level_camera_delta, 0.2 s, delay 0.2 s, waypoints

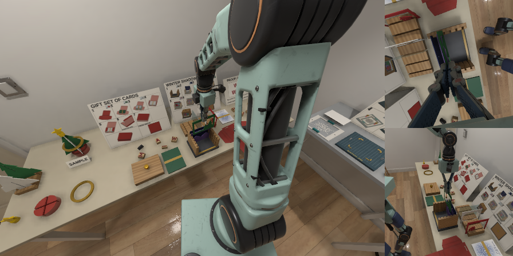R 60 487 485, 5 100 3, 43 1 -90, 1. Base. Camera 737, 0 76 65, 100 0 0

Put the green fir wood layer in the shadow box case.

R497525499500499500499 B500500500
